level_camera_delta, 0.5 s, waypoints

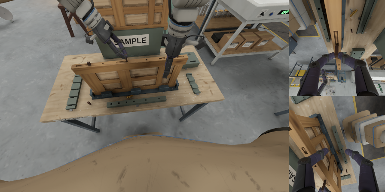R 90 297 286, -3 100 1, -24 0 -97, 45, tips 0 -31 146, 0 30 146. L -90 299 383, 51 86 1, -10 5 99, 3, tips 0 9 145, 0 -11 146. Base. Camera 609, 0 88 48, 100 0 0

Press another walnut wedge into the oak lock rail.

R500500500500500500501t500499500i500501500 L500525501500500500497t500475485i500537475
